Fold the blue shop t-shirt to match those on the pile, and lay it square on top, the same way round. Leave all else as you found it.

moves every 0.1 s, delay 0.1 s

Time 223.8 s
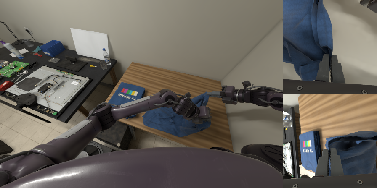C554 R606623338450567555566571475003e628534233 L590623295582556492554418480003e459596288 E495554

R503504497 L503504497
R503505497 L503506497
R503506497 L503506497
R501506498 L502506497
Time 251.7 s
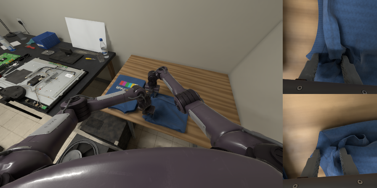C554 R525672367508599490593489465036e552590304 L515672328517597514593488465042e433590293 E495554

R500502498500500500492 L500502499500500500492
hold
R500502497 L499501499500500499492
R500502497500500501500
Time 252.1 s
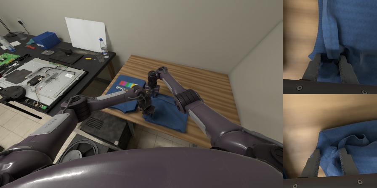C554 R525672367508599490593489465036e552590304 L515672328517597514593489465029e434590294 E495554

L500502499500500500493
R499502497500500501492
hold
R499502498500500501497
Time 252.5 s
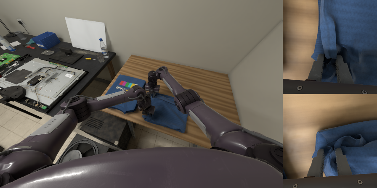C554 R525672367508599490593489465021e552590304 L514672328518597515593488465022e433590293 E495554

hold
hold
L500503499499500500504
R500502497
R502502497 L502503498500500500500
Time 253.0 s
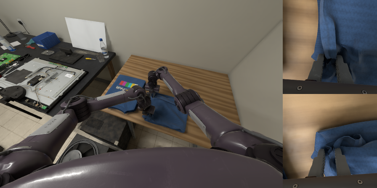C554 R525672367508599490593489465018e552590304 L515672328518597514593488465022e433590294 E495554

R503503497500500501504 L503503497
R503503496 L503503497500500500496
R503502496 L503503497
R504502497499500500496 L503502497
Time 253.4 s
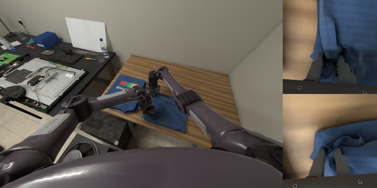C554 R526672367507599490593490465022e553591304 L515672328517597514593489466026e435590294 E495554

L503502497
R502502497500500500500
hold
hold
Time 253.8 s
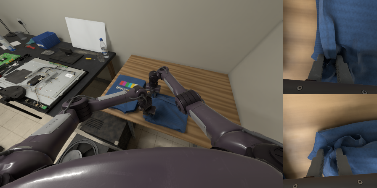C554 R527672366508599490593489465019e553591304 L516672328517597514593489466022e435590293 E495554

L501502498500500500504
hold
hold
R501502497500500500518
L500502498499500500496
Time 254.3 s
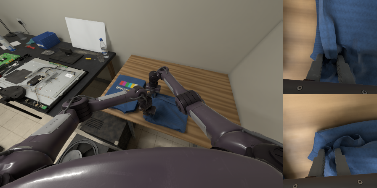C554 R527672366508599490593489465018e553591304 L516672328517597515593489466026e435590294 E495554

hold
hold
hold
hold
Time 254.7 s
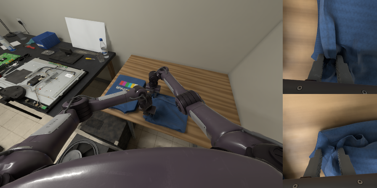C554 R526672366508599490593489465036e553592303 L516672327517598514593488466022e435590293 E495554

R500502498
R499502498
R497502498499500499500 L500502498500500500504
R496502499
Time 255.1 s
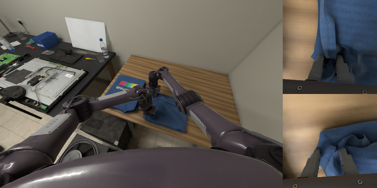C554 R526672366508599490593489465036e553591304 L516672327517597514593488466022e435590294 E495554

R496501499
R496502499500500500500
L500502499500501500504
R498502498500500500500 L499502499500500500496
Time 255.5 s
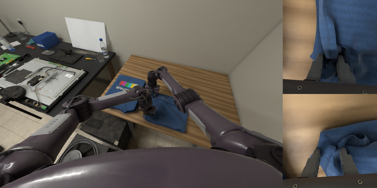C554 R525672367510599489593487465036e551590305 L516672327517597514593488466026e435590294 E495554

hold
hold
hold
hold
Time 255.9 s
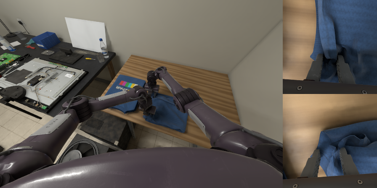C554 R525672367510599489593487465036e550589305 L516672328517597514593488466022e435590294 E495554

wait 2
R499502498500500500492
R500502497499500498500 L500502499500501500504
R501502496498500497492
R503502496498500496500
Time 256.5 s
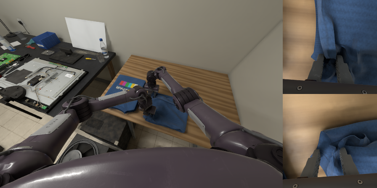C554 R525672367512599489593485465036e550589305 L516672328517597514593488465022e435590294 E495554

R503502496499500496500
R503502496499500497493 L499502499500500500504
R503502496499500498500 L499503498500500500497
hold
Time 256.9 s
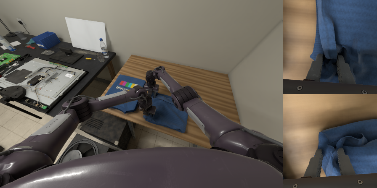C554 R526672367516598487592481466028e548587306 L516672328518597514593488465026e435590294 E495554

R502502497499500499504 L499502498500500500496
hold
hold
hold
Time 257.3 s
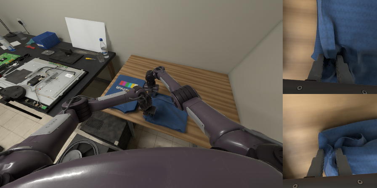C554 R526672367517598486592480466022e548586306 L516672327518597515593488465022e434590293 E495554

hold
L500502499499500500504
R502502497500501499504
hold
R501502497500500500496 L500503499500500500497
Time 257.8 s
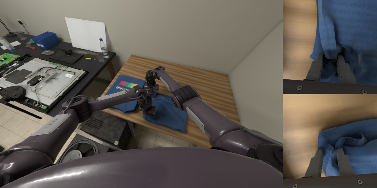C554 R526672367517598486592479466026e548586306 L516672328518597514593488465026e435590294 E495554

hold
L499502498500500500496
hold
hold
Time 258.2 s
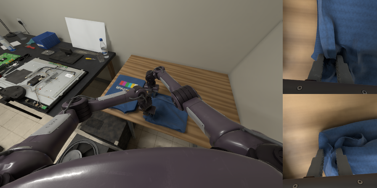C554 R526672367517598486592480466022e548586306 L516672328518597514593488465022e434590293 E495554

R501502497500500499492 L500502498500500500492
R502502497500500498500 L501502498499500498500
R503501496499500497494 L502502498498500495494
R504502496498500496500 L503502497497500493500
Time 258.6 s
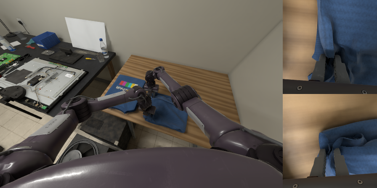C554 R526672366518597486591478466008e547586306 L516672327520597513593485465009e434590293 E495554

R504502496499500497497 L502502497497500493497
R504502496499500497500 L503502497498500495500
R504502496499500498497 L503502498498500496497
hold
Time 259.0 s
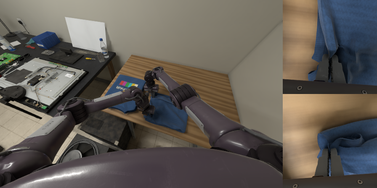C554 R527672366523596485590473466003e546585307 L518672327528595510591477466004e430592291 E495554

R503502496500500499500
L502502498500500499500
hold
hold
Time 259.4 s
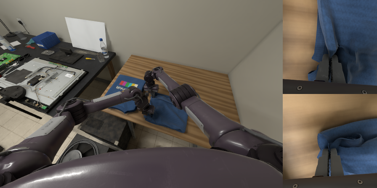C554 R527672366523596485590473466003e546585307 L518672327530595510591475466004e430592291 E495554

L501503498
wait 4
L501502498
R503496496e499493500 L501497498e502495500
R503488496e499485500 L501488498e502487500
R501479497e499479501 L502479498e502480500
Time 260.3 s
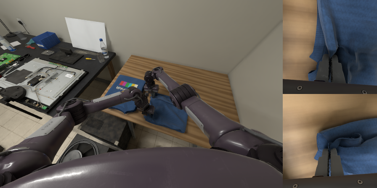C554 R528672366523596484590473466003e546585306 L518672327530595510591475466004e429592291 E495554

R500474496e499477501 L501475498e501478501
R500474497500500500500e499477501 L500475499e501478501
R500479498e498478500 L499480499e502480500
R500488497e497483500 L499489499e502485500
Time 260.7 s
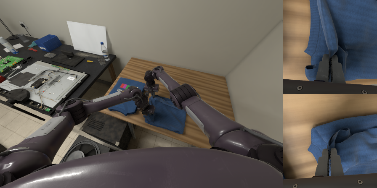C554 R528672366523596484590473466003e546586306 L518671326530595510591475466004e429593291 E495554

R500496497e498493500
hold
L500499499
hold
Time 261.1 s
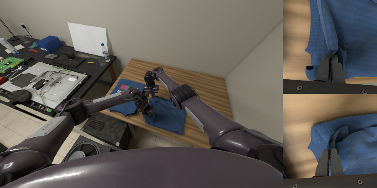C554 R528673365523596484590473466003e546585306 L518672326530595509591475466004e429592290 E495554

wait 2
R500500497 L500501499
R500506497e498506501 L500508499e502508500
R500515497e498515501 L500516499e501517500
R500519497e498520501 L500519499e501521501
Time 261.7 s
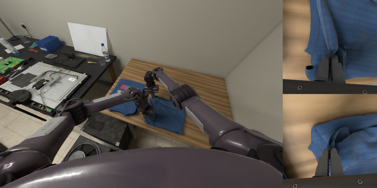C554 R528673365523596484590473466003e546585306 L518673326530595510591475466004e429593290 E495554

R500517498e498518501 L500517499e501519501
R501511498e499512501 L499512499e501513501
Re499504500
hold
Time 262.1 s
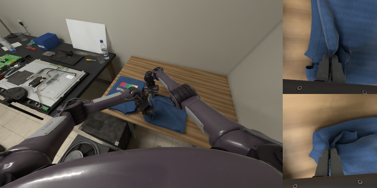C554 R528673365523596484590472466003e546584306 L518672326530595509591475466004e429592290 E495554

hold
hold
hold
R502499497501500502500 L502500498500500501500
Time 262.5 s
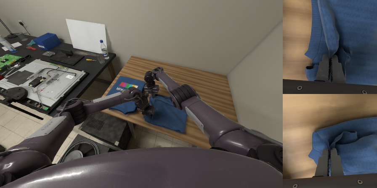C554 R528673365523596484590473466003e546585306 L518672326530595510591475466004e429592290 E495554

R504499495502500503500 L505500497500500503500
R508499494502500505500 L507500497500500504500
R509499494502500506500 L508500497501500505500
R509499494503500506500 L509501496501500506500
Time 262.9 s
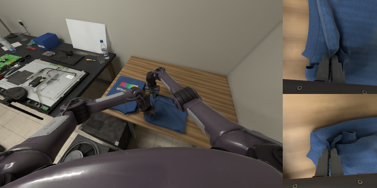C554 R530673365519597487591477466003e550588305 L520673326527596509592478466004e433592291 E495554

R508499493503500506500 L508501496500500506500
R508499494502500505500 L506500497500500505500
R506499495501499504500 L504500497501501503500
R503499496501499503500 L502500498501500502500
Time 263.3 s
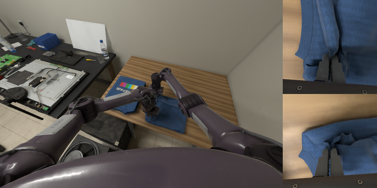C554 R533673363510599491593487465003e558595301 L523673325518598510593486466004e441591293 E495554

L500499499
L499499499500500500500
hold
hold
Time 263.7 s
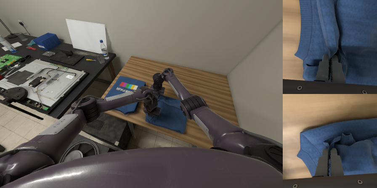C554 R534673362508599491593490466003e560596300 L524673324517598511593488466004e442591293 E495554

R497499499500500500540 L497499500500500500540
R495499500500500500540 L495499501500500501540
R493499501501500501540 L493500502501500502540
R491499501501500501540 L493500502501500502540
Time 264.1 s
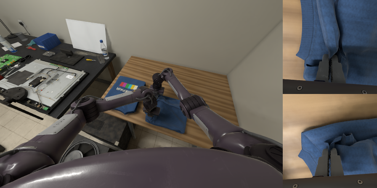C554 R533673363508599491593490466003e559596300 L523673325516598510593488466010e442591293 E495554

R492500500500500501540 L493500503500500501527
R492500500500500500539 L494500503500500501500
R494500500 L495501502
R495499499 L496500502
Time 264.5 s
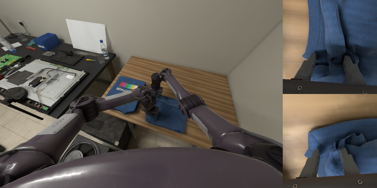C554 R530674364506599492593491465038e557595301 L520674326514598511593490466052e442590294 E495554

hold
R499499498
hold
hold
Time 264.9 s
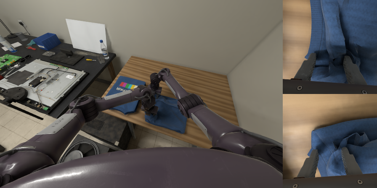C554 R529674364507599492593491466043e556595301 L519674327514598511593491465052e441590294 E495554

hold
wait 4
R500501498 L499502499
R500505497 L500506499
R501509496 L500509498
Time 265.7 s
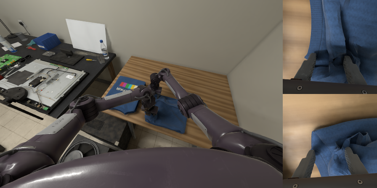C554 R529674364507599492593491466056e556595301 L519674327514598511593491465052e441590293 E495554

R502510496 L500508499
R502510495 L499508499
R502510495
R502509496
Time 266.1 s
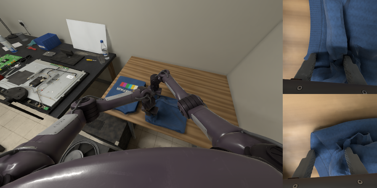C554 R529677365507599493593491466056e557596301 L520676328514598512593491465052e443591294 E495554

R502508496
R502507496 L499507499
R502507496499501501500 L499506499
R501506496
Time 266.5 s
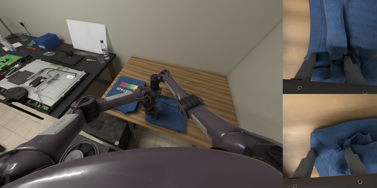C554 R529677365507599493594491466056e557596302 L520676329514598511593491465052e443591295 E495554

L499505499
hold
R502505496
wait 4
R502506496499500500490 L499506498500500500490
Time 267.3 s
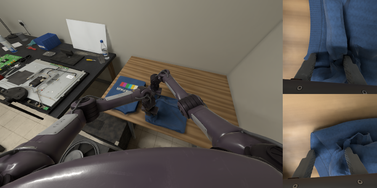C554 R529676365507599492593491465056e557596301 L520676328514598511593491465052e443591294 E495554

R503506495499500500490 L500506498500500499490
R504506495499500499490 L501505498499500498490
R506506494 L503506497
R506505494499500499490 L504506497499500498500
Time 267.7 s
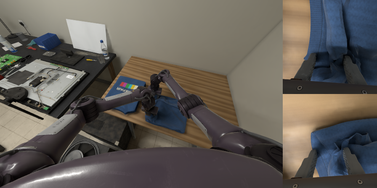C554 R530677364508599492593489466046e557595301 L520676328515598511593490465049e442591294 E495554

R505505495499500499500 L503505497499500498493
R504506496499501499500
hold
hold
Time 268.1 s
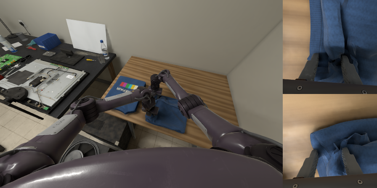C554 R531677364510599492593488465040e557596301 L521676328517598511593488465042e442592294 E495554

R502506496
hold
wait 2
R502506496499500500504
L500505498499500500504
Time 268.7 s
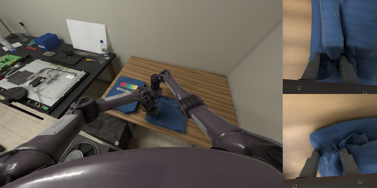C554 R531676364510599492593488465039e557596301 L521676328517598511593488465036e442592294 E495554

hold
hold
R501506496499500500497
L499506499500499500496
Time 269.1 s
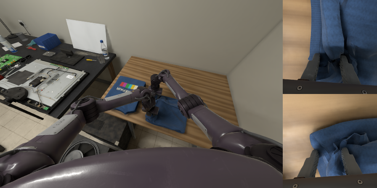C554 R531676364510599491593488465043e557595301 L521676327517598510593488465040e442592294 E495554

hold
hold
R502506496500500500490 L499506499500500499490
R502506496500500499490 L499505498499500499500
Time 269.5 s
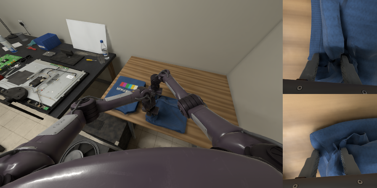C554 R531676364510599491593488465040e557595302 L521676328517598511593488466040e442592294 E495554

R502505496499500499490 L499505498499500499490
R502505496498500499500 L501506498499500498500
R503506496498500498500 L502506498499500497500
R504505496499500498500 L502506497499500497500
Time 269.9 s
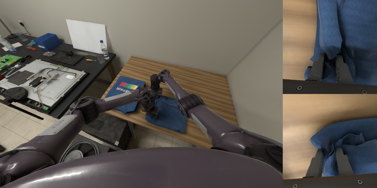C554 R532676364512599490593485466024e556595302 L522676327519598510593485466022e441592293 E495554

R504505495499500498500 L502505497
R504506496 L502506497499500499500
R503506496499501500504 L502506497499500499504
hold
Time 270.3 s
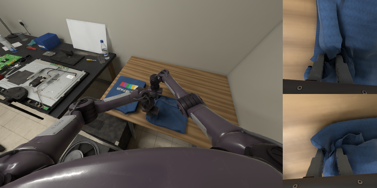C554 R533676363515598490592483466024e556594302 L523676327522597509592483466022e441593293 E495554

hold
R503506496500500500497
L500506498499500500497
hold
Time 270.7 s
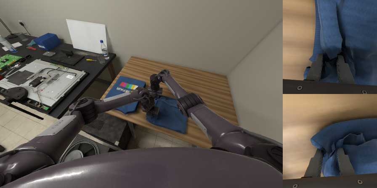C554 R533676363514598490592483466028e556594302 L523676327522597509592482466026e440593293 E495554

hold
R503506496499500499507
hold
hold
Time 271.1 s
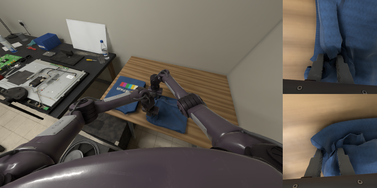C554 R533676363514598490592483466028e556595302 L523676327522597509592482466021e441593293 E495554

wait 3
R502506496499500500490 L500506498500500500490
R503506496499500499490 L500505498499500499490
R503505496499501498490 L501505498499500498490
R505505495498501496500 L502506497499500497500
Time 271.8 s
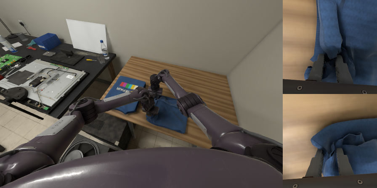C554 R533676363515598489592482466021e556594302 L523676327523597508592481466021e440593293 E495554

R505505495498500496492 L503505497498500496491
R505504495498500497492 L503505497498500497494
R505504495499500498492 L503505497499501498494
R504504496499500498500 L502505497499501499494
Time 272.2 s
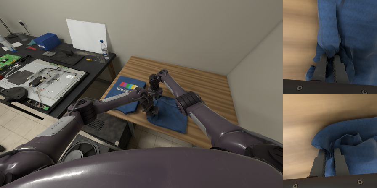C554 R534676363520597487591477466016e555593303 L524676327526596507591477466012e439593292 E495554

R504505496 L501505497499500499500
R503505496499500500495
R502505496500500500495 L500505498
hold
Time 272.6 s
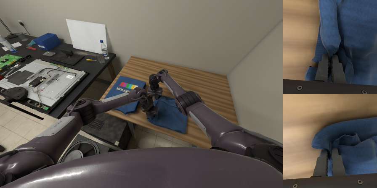C554 R535676363521597487591476466007e554592303 L524676326528596506591476466006e439594292 E495554

R502505496 L500505498500500501490
hold
hold
hold
R502500496e500496500 L500500498e501497499
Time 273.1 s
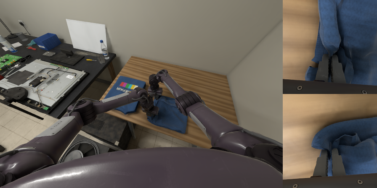C554 R534676363521597487591476466007e554593303 L524676326527596507591476466005e439594292 E495554

R502492496e500488500 L500492498e501489499
R502483497e500481500 L500483498e501482500
R501477496e499478500 L500476498e500478500
R500476496e499477501 L499476498e500478500
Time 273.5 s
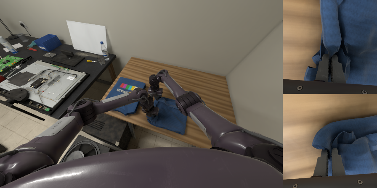C554 R535677361521597487591476466007e554594302 L524676325527596506591477466005e438595291 E495554

R499480497e498477501 L498481498e501479500
R499488498e497483501 L499490499e502486500
Re498492501
hold
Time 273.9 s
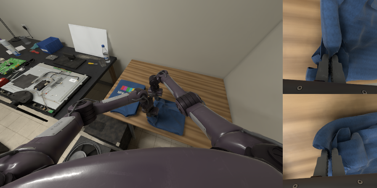C554 R535678361521597487591476466007e554593302 L524677326527596506591477466005e439594291 E495554

L500499499500500499500
hold
hold
hold
